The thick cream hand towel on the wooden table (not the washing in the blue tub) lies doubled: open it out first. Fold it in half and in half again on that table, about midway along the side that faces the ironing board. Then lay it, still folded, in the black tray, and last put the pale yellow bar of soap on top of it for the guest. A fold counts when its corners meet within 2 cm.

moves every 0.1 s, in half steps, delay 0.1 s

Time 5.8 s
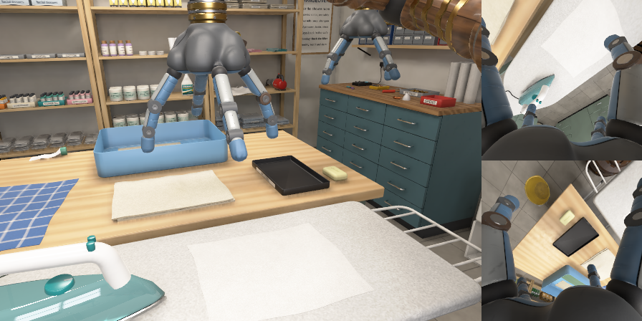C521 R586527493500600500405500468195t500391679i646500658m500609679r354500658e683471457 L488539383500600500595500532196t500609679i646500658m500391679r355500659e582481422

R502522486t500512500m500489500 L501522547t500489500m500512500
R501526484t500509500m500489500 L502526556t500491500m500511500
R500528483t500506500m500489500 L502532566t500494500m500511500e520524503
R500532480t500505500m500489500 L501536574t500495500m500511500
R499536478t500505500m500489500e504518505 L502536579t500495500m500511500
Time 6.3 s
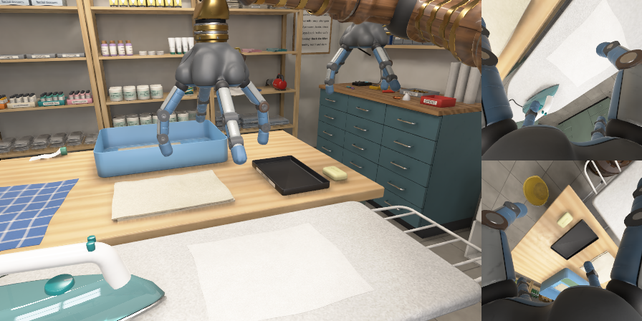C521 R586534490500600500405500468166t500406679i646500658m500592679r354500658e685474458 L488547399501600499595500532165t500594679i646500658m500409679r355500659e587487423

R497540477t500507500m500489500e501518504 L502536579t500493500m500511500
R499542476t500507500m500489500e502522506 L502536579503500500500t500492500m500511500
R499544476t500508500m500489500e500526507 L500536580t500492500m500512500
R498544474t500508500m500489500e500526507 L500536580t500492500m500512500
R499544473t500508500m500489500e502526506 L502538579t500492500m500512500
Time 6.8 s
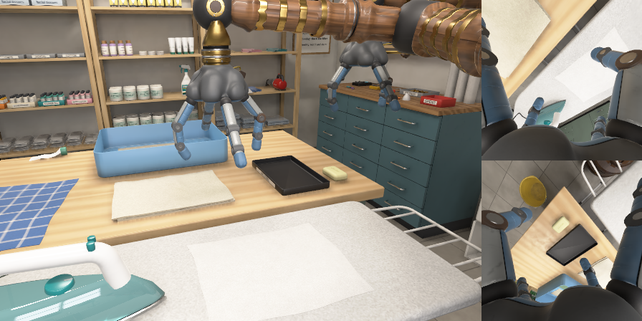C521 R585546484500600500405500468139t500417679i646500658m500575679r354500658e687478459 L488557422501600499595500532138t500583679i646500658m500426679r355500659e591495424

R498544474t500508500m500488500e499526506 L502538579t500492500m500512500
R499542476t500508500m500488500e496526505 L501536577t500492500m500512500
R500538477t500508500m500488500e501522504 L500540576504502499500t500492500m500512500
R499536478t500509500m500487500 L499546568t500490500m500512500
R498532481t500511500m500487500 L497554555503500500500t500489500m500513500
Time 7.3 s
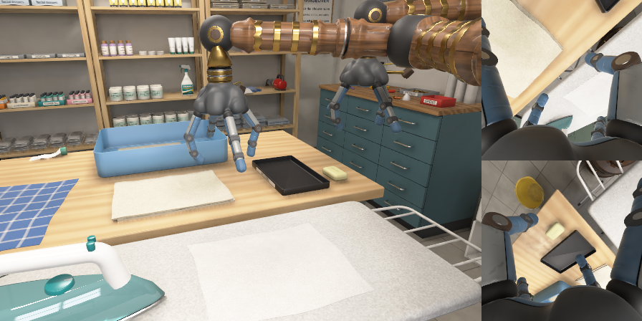C521 R585558477500600500405500468110t500429679i646500658m500559679r354500658e688484461 L488569444502600499595499531108t500571679i646500658m500443679r355500659e590501425

R500528483t500512500m500487500 L496562541t500488500m500513500e482534503
R498524484t500512500m500487500 L496558531t500488500m500513500e486530501
R499520486t500513500m500488500e494514502 L496550521t500487500m500506500e487530500
R502516489t500513500m500494500 L496540515t500487500m500506500e487528500
R501510492t500513499m500496499 L497528510t500487500m500504500e490516500
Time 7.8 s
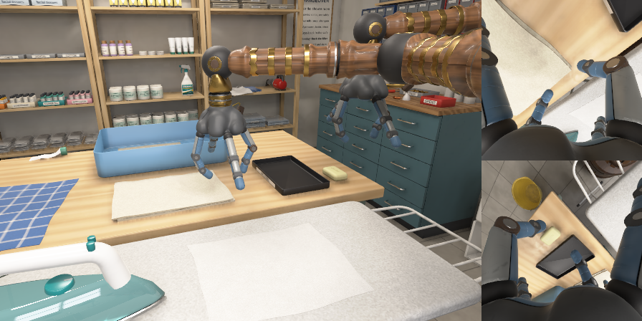C521 R584566474500600500405500468073t500448679i646500658m500540679r354500658e688488461 L487584454502600500595499531073t500552679i646500658m500459679r355500659e587510425

R500508493t500513499 L500516503t500491500m500502500e494514499
Rt500504498i499500501m500491497r501500501 Lt500494498i498500502m500511497r500500499e493506500
Rt500501500i500500499m500499500r500500499 Lt500497500i500500499m500501500r499500499
Rt500500501 Lt500496499i499500500m500505498
R502496499t500508498i498500502m500493497r502500502 Lt500491497i496500504m500509496r500500499
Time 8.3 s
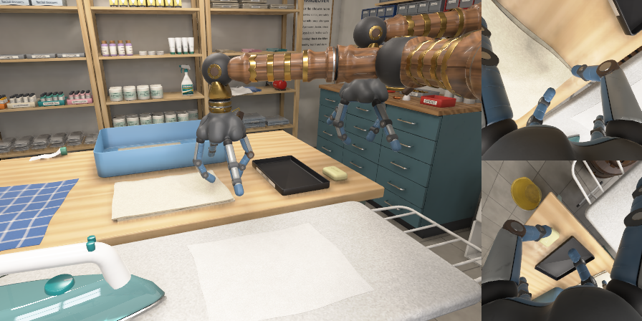C521 R584567473500600500405500468056t500459678i645500659m500534678r355500659e687488462 L487588455501600500595499531054t500540679i645500659m500466678r358500661e586512425

Rt500501501i502500499m500502501r498500499 Lt500500501i502500499m500498500r497500497
Rt500501500i501500500m500499500r499500500 Lt500501501m500495502r496500496
R502496496t500499501m500506502 L502498496t500503502i502500498r495500496
Rm500503501 Lr495500496
Lr495500496
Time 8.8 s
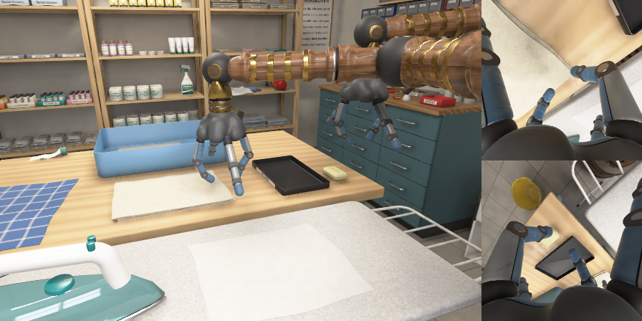C521 R584567473500600500405500468054t500462678i646500658m500535678r354500658e688488462 L487588455501600500595499531054t500537679i646500658m500464679r357500660e586511425

Lr498500498
hold
L500508497499500506500
L499528496497500512500
L502544496495500516500
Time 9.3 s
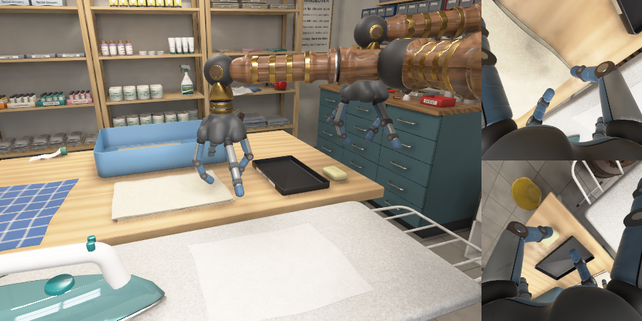C521 R584567473500600500405500468055t500463678i646500658m500537679r354500658e688488462 L487591455497600499595503531055t500537679i646500657m500463679r354500658e589515425

L502548496493500518500
L499542496495500516500
L500534497
L502520496500500503500e499512498
L500508497
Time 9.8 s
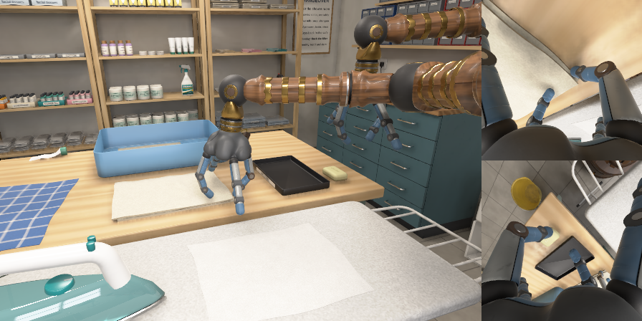C521 R584567473500600500405500468055t500463678i646500658m500537679r354500658e688488462 L486601454487599495594514531054t500536678i646500657m500463679r354500658e594525423

hold
hold
Lt500502501
L498502497502500496500
L496500495503500488500
L496498495507500482500
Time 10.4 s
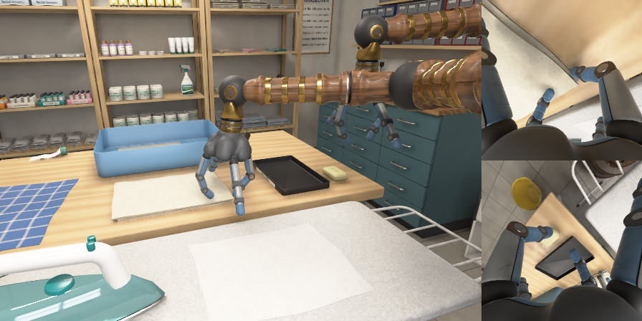C521 R584567473500600500405500468055t500463678i646500658m500537679r354500658e688488462 L486601454488599496594512531054t500536678i646500657m500463679r354500658e593524423

L498494497508500481500m500499500
L509494498505500486500
L531498501t500499500
L552500506500500497500e533496497
L563500507e546494495
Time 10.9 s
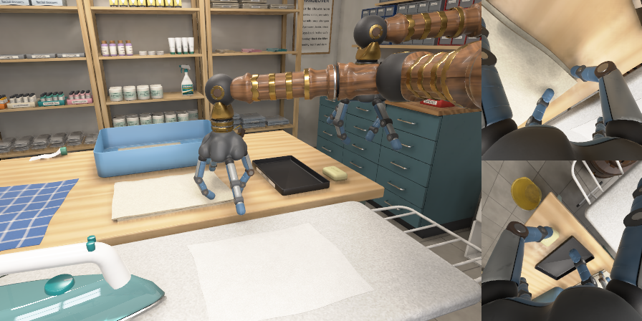C521 R584567473500600500405500468055t500463678i646500658m500537679r354500658e688488462 L489600454500600500595500532056t500538679i646500657m501462679r354500658e589519424

L559500505m499501500
L551500504
L533500500t500499500
Lt500495498i498500502m499507498r502500502
Lt500497500i501500500m500502500r500500499
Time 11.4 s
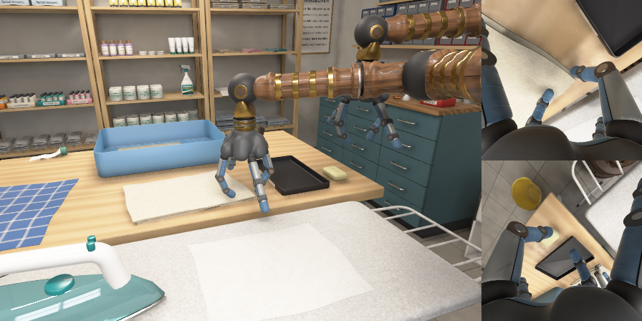C521 R584567473500600500405500468055t500463678i646500658m500537679r354500658e688488462 L502600456500600500595500531056t500537679i646500657m500461679r354500658e601519423

L499500498t500497500m500505500r500500499
L499500498t500497501m500504501r499500499
L498500497t500496500
Lt500495500m500505500
L499500498t500496500m500506500
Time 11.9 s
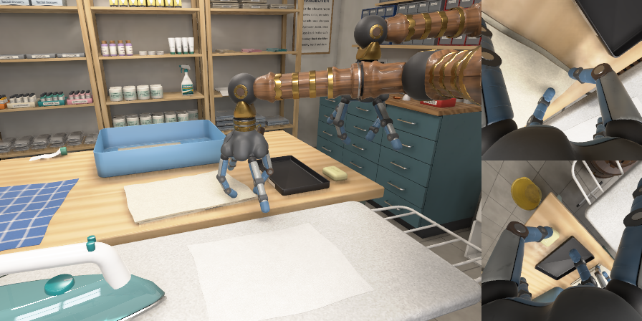C521 R584567473500600500405500468055t500463678i646500658m500537679r354500658e688488462 L502600456501600500595499532046t500531679i646500658m500466679r354500657e600519423

L499500498500500497500t500495500m500506500
Lm500506500
L499502496502500499500t500495500m500507499
Lm500507499
L500500497t500495500m500506499
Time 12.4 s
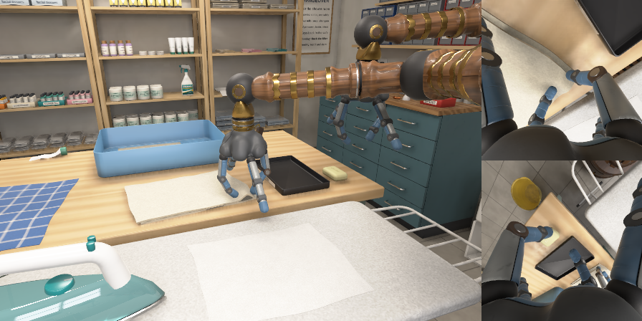C521 R584567473500600500405500468055t500463678i646500658m500537679r354500658e688488462 L501600456501600500595499532033t500525679i646500658m500472679r354500657e599518423

L499500498m499506500
L499500498500500497500t500494500m500505500
L498500497m500506500
Lt500496498m500507497
Lt500489493i497500502m500518490r506500505
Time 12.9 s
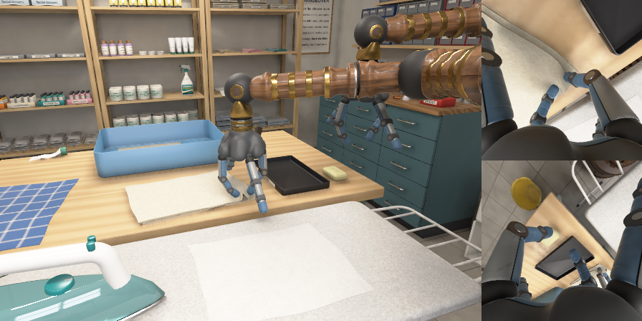C521 R584567473500600500405500468055t500463678i646500658m500537679r354500658e688488462 L501600456502600501595498532019t500518679i646500658m500479680r354500657e598518423

Lt500482490i493500506m500527484r507500506
Lt500481489i490500508m500528482r508500506
Li492500506r508500506
Li494500504r508500506
Li497500502r508500505
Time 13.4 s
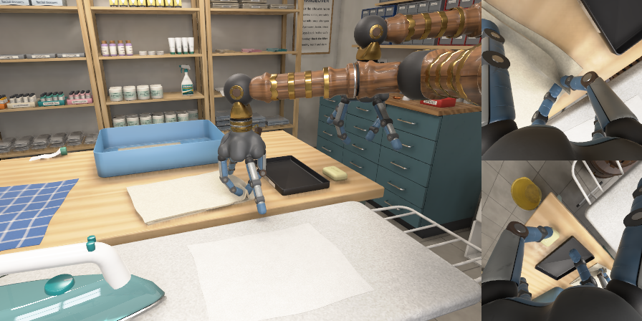C521 R584567473500600500405500468055t500463678i646500658m500537679r354500658e688488462 L501600456503600501595497532002t500510675i633500668m500489675r363500664e598518423

Lt500485490r508500505
Lr508500505
Lr508500505
Li502500498r509500505
L499496498500502500500r509500504
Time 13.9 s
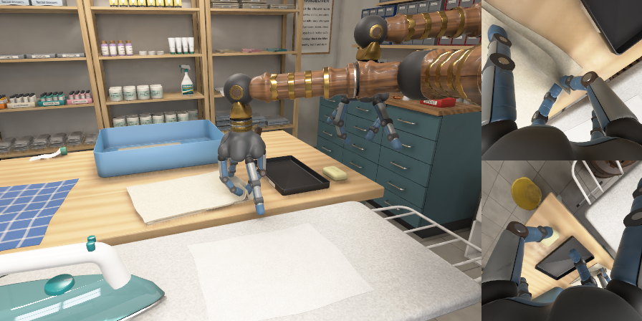C521 R584567473500600500405500468055t500463678i646500658m500537679r354500658e688488462 L501600456503600501595497532002t500510675i627500673m500489675r374500672e598518423

L488480501500508500500r507500503
L476460505501514502500r505500502
L466444508500518503500e463472508
L463440508500518503500e460470507
L478460504501512502500e469472506
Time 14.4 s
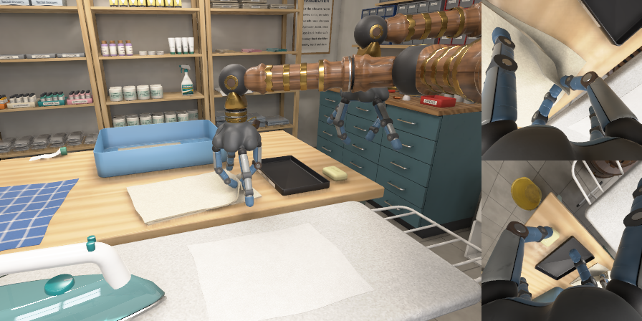C521 R584567473500600500405500468055t500463678i646500658m500537679r354500658e688488462 L496593457502600500598498522002t500510675i623500675m500489675r384500677e594514424

L493486498500504500500e482468503
Le490468503
Rt500499500m500502500e497506500 Le491468502
R486500495t500498500m500503500 L490480503501508502500
R467504490 L470454507500518503500e465494504
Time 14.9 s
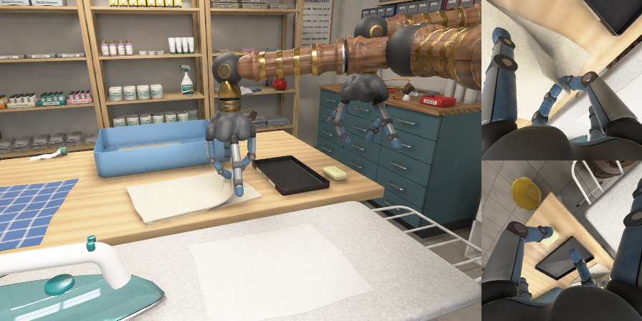C521 R584567473500600500405500468055t500463678i646500658m500537679r354500658e688488462 L493588458501600500599499517001t500510675i623500675m500489675r384500677e591505425

R445510484 L456448508498524501500e452496503
R430512480502500499500 L449456509500528500500e446486501
R425514477 L444466509501532502500
R425512477 L443470511501534502500
R425512477e417516483 L444474509500534500500
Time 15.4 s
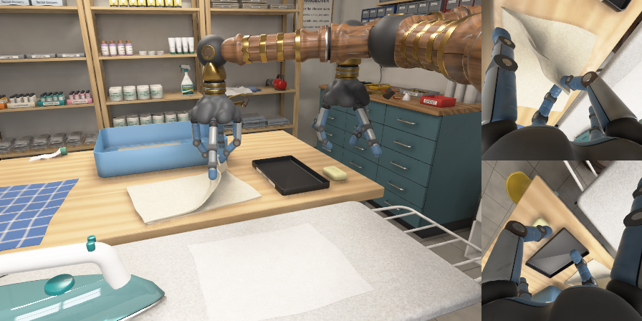C521 R569570469501600500405501468059t500461678i646500658m500540679r354500658e672491460 L481576461500600500600500493001t500510675i623500675m499489675r384500677e580501425

R425512477e416512478 L444476509502534499500
R426512478503500500500e418514474 L444476509503534500500
R426514478e418520472 L444476509501534502500
R423518481e415526467 L446476511501536502500
R422522484e414532462 L446474511503536500500
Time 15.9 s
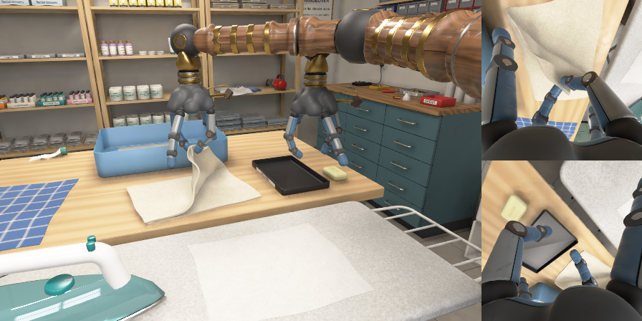C521 R547574463502600500405502468059t500461678i646500658m500540679r354500658e650494454 L465570464500600500592500460001t500510675i623500675m499489675r384500677e562498424

R422526484e412532456 L446476511502534499500
R421524485e410528448 L446476511501534502500
R426524486 L449476509501534502500
R435520487 L453478508501530502500
R447516490 L462480506503524500500
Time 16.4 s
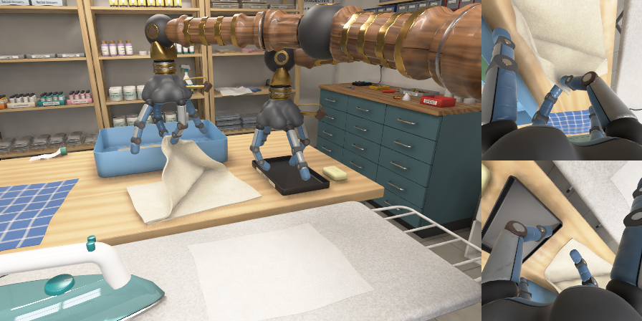C521 R524581459502600500405502468059t500461678i646500658m500540679r354500658e626502441 L449564468500600499573499431001t500510675i623500675m498489675r384500677e541496419

R461512492 L474484505503518500500
R479506496 L488488501501510502500
L500494500501504502500
hold
hold
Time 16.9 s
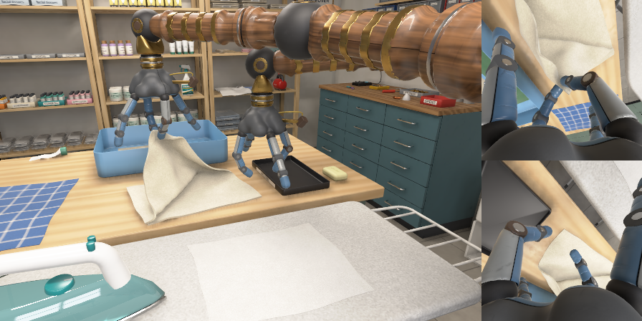C521 R514585458502600500405502468059t500461678i646500658m500540679r354500658e615506432 L441561470500600500562500421001t500510675i623500675m498489675r384500677e531495414

R503498498500500500500
hold
hold
L505496494
hold
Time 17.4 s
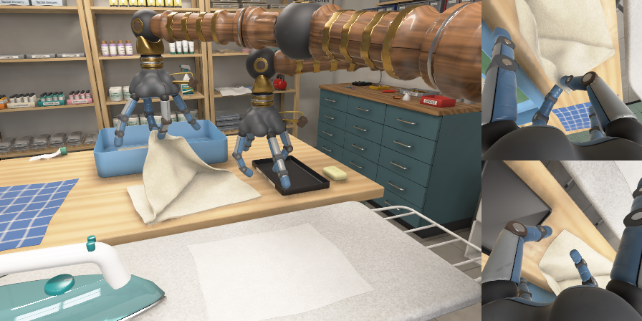C521 R514585458502600500405502468059t500461678i646500658m500540679r354500658e615506432 L441561470500600500562500422001t500510675i623500675m498489675r384500677e531495414

hold
hold
hold
hold
hold
hold
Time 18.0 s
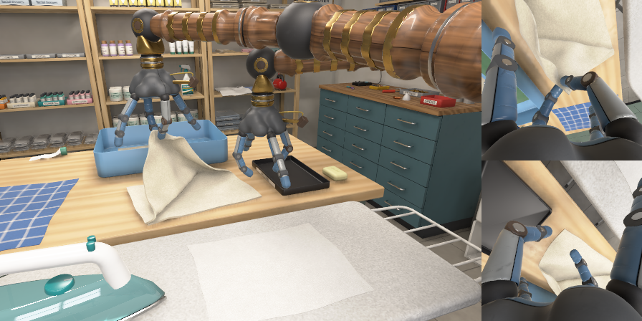C521 R514585458502600501405502468059t500461678i646500658m500540679r354500658e615506432 L442561469500600500562500422001t500510675i623500675m498489675r384500677e532495415

hold
R492512499503500500500
R477528500506500501500
R470536497507500502500
R472536499507500502500
R480534500507500502500
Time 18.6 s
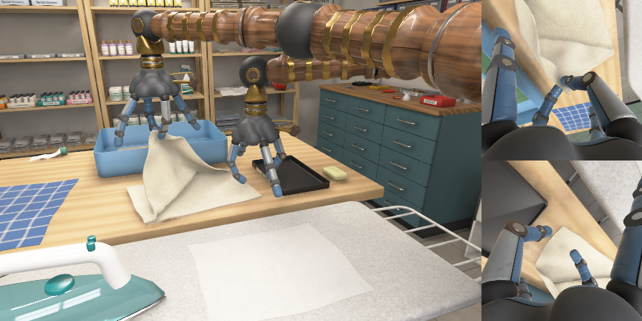C521 R509591459501600504405502468059t500461678i646500658m500540679r354500658e609509426 L442561469500600500562500422001t500510675i623500675m498489675r384500677e532495415

R490528497505500504500
R499526498
R503524498504500502500
R504522495
R504520495t500502500m500498500
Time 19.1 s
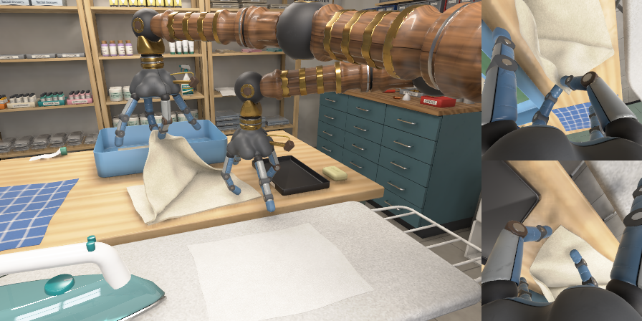C521 R506599459500600507405502469059t500461678i646500658m500540679r354500658e605515420 L442561469500600500562500422001t500510675i623500675m498489675r384500677e532495415

R504512495501500502500m500496499
Rt500506498i497500502m500491497r503500502
R508504497503500500500t500503500i500500499m500498501r500500499
Rt500504499i498500501m500495499r502500501
R506500498t500499501i502500498m500503502r498500498
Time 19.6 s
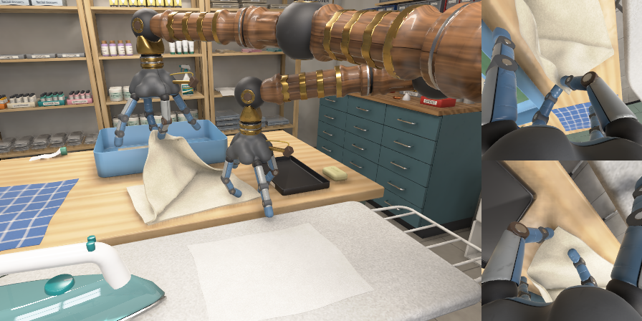C521 R505602459499600508405501469048t500465678i644500659m500533677r356500659e605517420 L442561469500600500562500422001t500510675i623500675m498489675r384500677e532495415

R506502498502500499500t500503501i502500499m500500502r498500499
R506502495m500500502
R506502495502500499500
R505502496503500498500t500505500m500499502
Rt500505500m500498502
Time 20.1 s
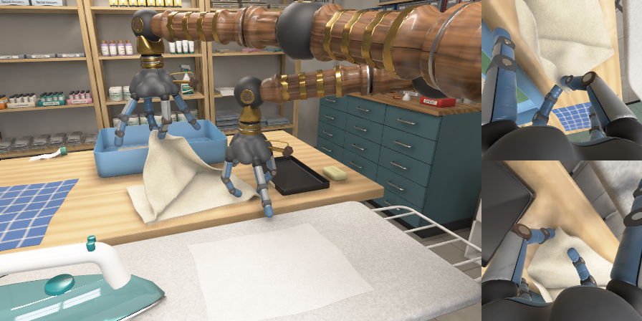C521 R504601459499600509405502469043t500468679i646500657m500531677r354500657e605517420 L442561469500600500562500422001t500510675i623500675m498489675r384500677e532495415

R506502495t500505500
R508502497503500500500t500505500m500498501
R508504497504500499500t500505500m500497501
Rt500505500m500495501
R505504496503500498500t500505500m500497501
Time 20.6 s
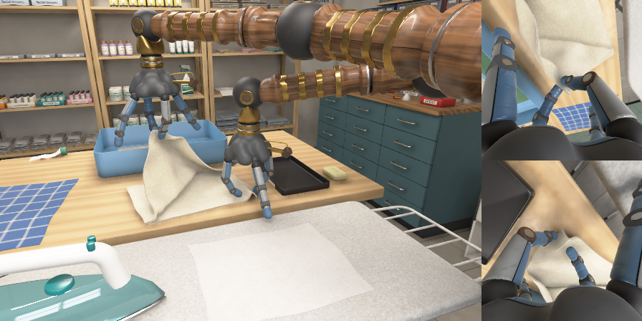C521 R504601458499599511405502468030t500476679i646500657m500526678r354500657e604516419 L442561469500600500562500422001t500510675i623500675m497489675r384500677e532495415

Rt500505500m501502501
R508504497503500498500t500502499m500499500
Rt500509495i497500502m501487494r503500502
R508504497t500516490i494500505m500476487r506500505
Rt500519488i492500506m501472483r508500506
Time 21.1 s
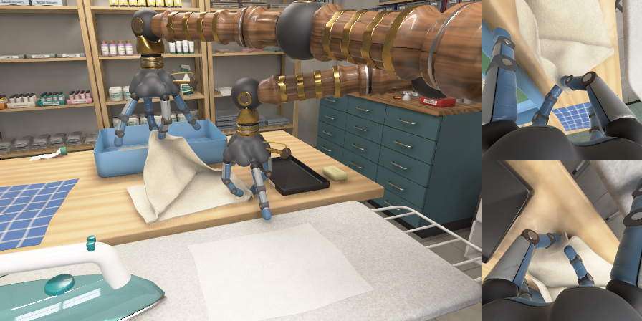C521 R503602458500599513405504469013t500485676i644500659m500518675r356500659e603516418 L442561469500600500562500422001t500510675i623500675m497489675r384500677e532495415

Rt500513492i492500506m500481488r508500506 L503496498
Ri492500506r508500506
Ri492500506r508500506
R506496498t500510494i492500506m500486491r508500505
Rt500505498i492500505m500493497r508500505
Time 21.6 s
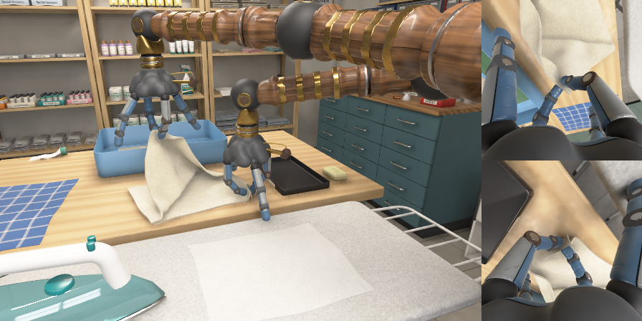C521 R503602458500599513405504468002t500489674i637500665m500511672r367500668e603517417 L442561469500600500562500422001t500510675i623500675m497489675r384500677e532495415

Rt500505497i492500505m500492496r508500505
Rt500508495i492500505m500489493r508500505
Rt500511493i492500505m500485490r509500505
Rt500513492i492500505m500483489
R506496498504498502500t500514492i492500505m500481488 L502496496
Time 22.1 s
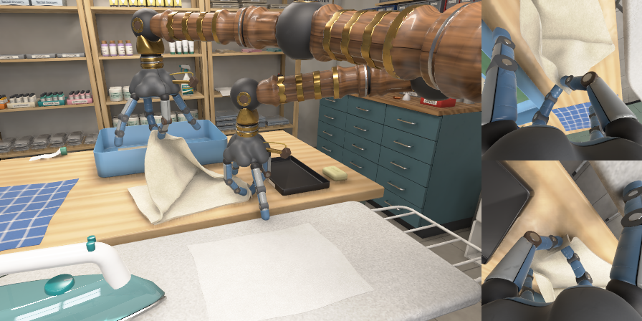C521 R503602458500599512405504468002t500489675i633500667m500511673r379500675e602517417 L442561469500600500562500422001t500510675i623500675m497489675r384500677e532495415

R506482498504490505500i492500505r503500501e518486524 L498490487502504499500
R506468498502480509500t500514491i492500505r503500501e530472543 L492482476502508496500
R509454496500472510500i492500505m501480487 L489476468504512495500
R510444493500468510500i491500504 L484472462504514495500
R507440492500466510500t500515490i492500504 L482470456502516493500e461482475
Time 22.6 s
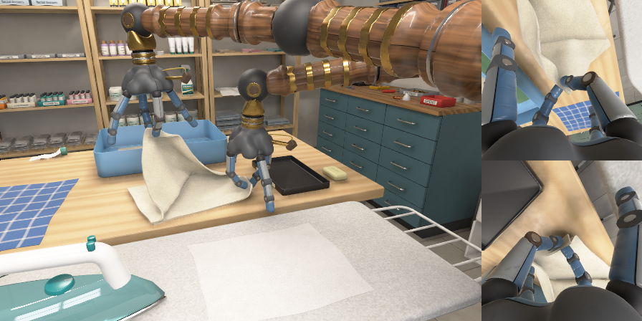C521 R504594458493599513412500453001t500490675i623500674m499511673r384500677e610510427 L439558464503600502556500417001t500510675i623500675m497489675r384500677e530493414

R505442494498464511500 L478468451504516492500
R506442495498466511500i497500501m501480486 L475466451504516492500
R508444494498466511500i498500501 L478466451504518492500
R507444492500466510500e530482523 L478466451504518492500
R510444490499468508500e526480518 L479466449504518492500
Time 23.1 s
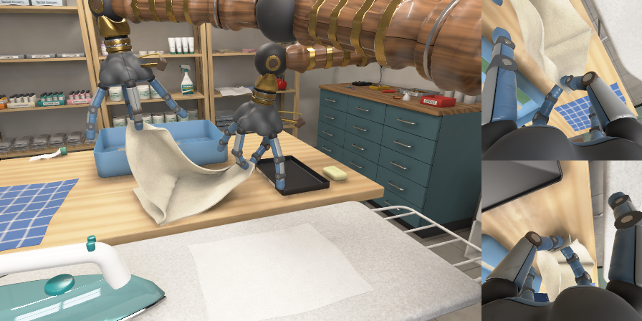C521 R504579456479597509433492426001t500490675i616500677m499511674r384500677e623503439 L432549452511599504542499409001t500510675i623500675m497489675r384500677e522487408

R515446484500466507500e526480518 L482466446505516494500
R519446478504466505500 L485468446504514495500
R519444473505466504500 L489468446504512495500
R521446471504466502500 L494470442502512496500
R521446471504466502500 L496472442503510498500
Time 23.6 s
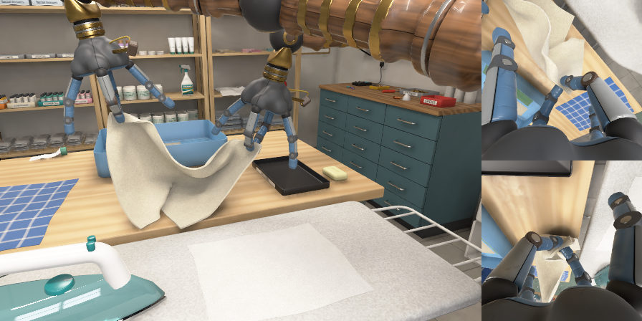C521 R508564451472596504461492408001t500490675i615500677m498510674r384500677e632495445 L427541437518598506528501404001t500510675i623500675m497489675r384500677e515482402

R523446470505464504500e519478508 L496472442503510498500e485484484
R523446470505464504500 L498470441503510498500
R523444470507466502500 L498470441502510499500
R523446470506466501500 L496470442500508497500
R521446471504466502500 L496472442500508497500
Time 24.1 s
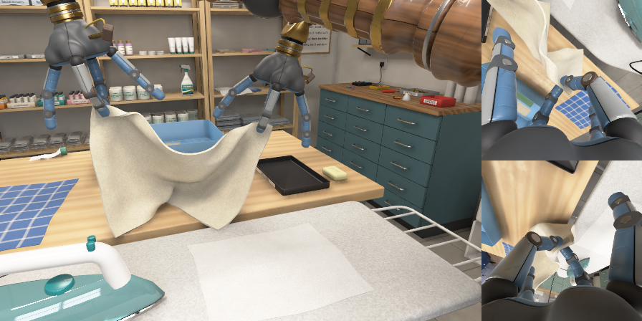C521 R514548442468595499497498400000t500490675i615500677m497510673r384500677e640487448 L425533420521598508518504402001t500510675i623500675m496489675r384500677e513476399

R520446470505466504500e512484503 L496472442503510498500
R521446471507466502500e510478500 L496472442503510498500
R523444470506466501500e506482498 L498470441503510498500e475486477
R523444470504466502500e504486499 L496472442502510499500e480486477
R521446471505464504500e504488499 L496472445502510499500
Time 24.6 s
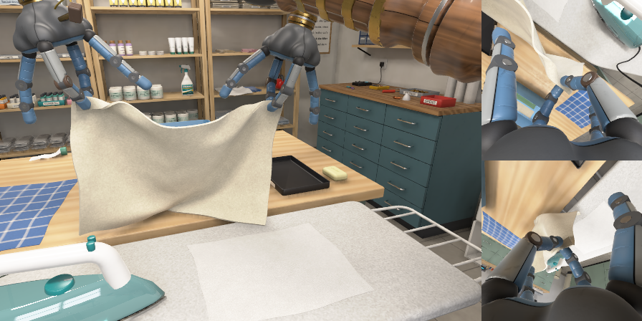C521 R519533434467594494530505405000t500490675i615500677m497510673r384500677e645481449 L423526405524597509509507401001t500510675i623500675m496489675r384500677e510471395

R521448471505466504500e504488499 L497474450500508497500
R519452473506470501500t500514491 L500478457500506497500
R517458477506474501500 L499482463502506499500
R514468482503480500500 L500486470502504499500
R512476489501486502500 L501488479502504499500
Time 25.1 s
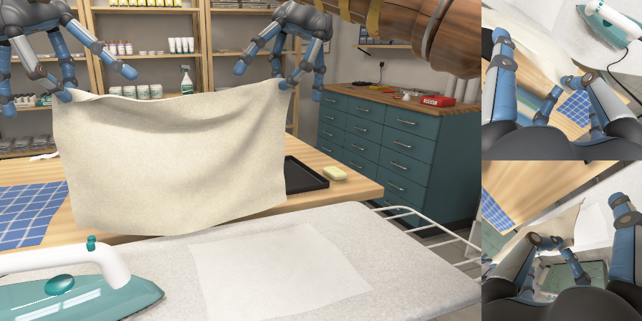C521 R523522428467594491553510416000t500490675i615500677m496510673r384500677e647478449 L421521394526596509503508400001t500510675i623500675m496489675r384500677e508469391

R507486492501492502500t500512493m504484490r501500500 L504492489
Rt500506497i498500501m504492496r502500501
Rt500503498m504496498
Rt500504498i499500500m504495498
Rr499500500
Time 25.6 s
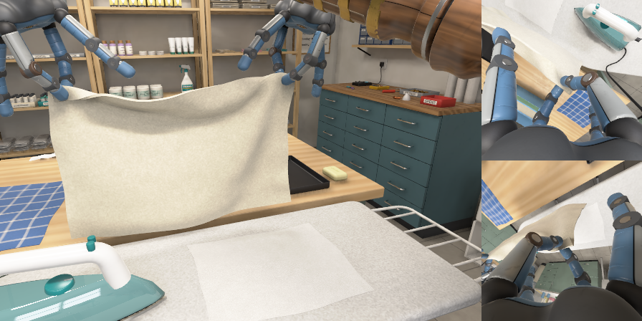C521 R523520426467594489557511419001t500489676i614500678m496510674r386500678e647477449 L422520393526596509502509400001t500510675i623500675m496489675r384500677e507468390

Ri501500499
Rm504494497
R506498498t500506497 L504496499
Ri501500500
hold
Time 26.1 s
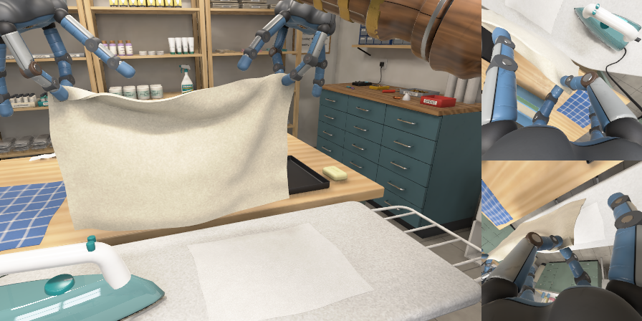C521 R523520426467594489557511419001t500490677i615500677m496510675r385500677e647477449 L422520393526596509502509400001t500510675i623500675m496489675r384500677e507468390

hold
hold
hold
hold
R498512514501500492500 L498512514498500507500
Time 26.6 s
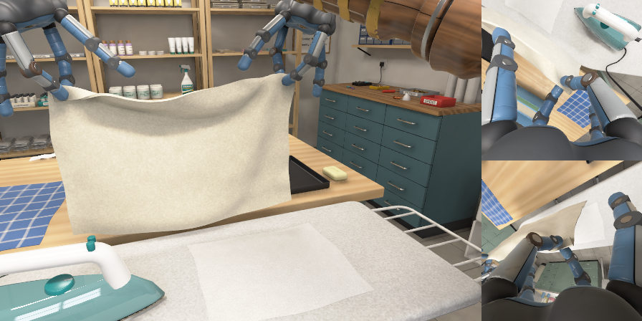C521 R523520426467594489557511419001t500490677i615500677m496510675r385500677e647477449 L422520393526596509502509400001t500510675i623500675m496489675r384500677e507468390

R493526530504500482500 L490528533497500512500
R487538545507500477500t500507496m504492495e439500466 L485540549494500515500
R482544556510500477500t500509494m504489493e430504460 L481546557493500518500e511532524
R480548566509500478500t500511493m504486491e426518458 L479550569495500519500e511536524
R477552573508500481500t500513492m504483489e422526454 L480552576495500519500e507542522
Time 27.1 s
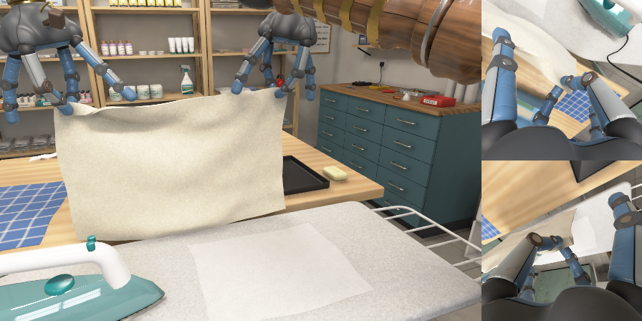C521 R520530438485599494559504419000t500490676i615500677m496510674r385500677e636478443 L416530405514599504501504400001t500510675i623500675m496489675r385500677e510474395

R477558575511500484500t500515490m504480487e425532451 L481556577496500518500
R477562575513500490500t500516489m504478485e431538455 L481560575499500516500
R479564571514502499500e449540469 L480564570501500512500
R480568570515502504500e465542477 L481566567504500509500
R482570569516500505500e467546480 L482568566506500508500
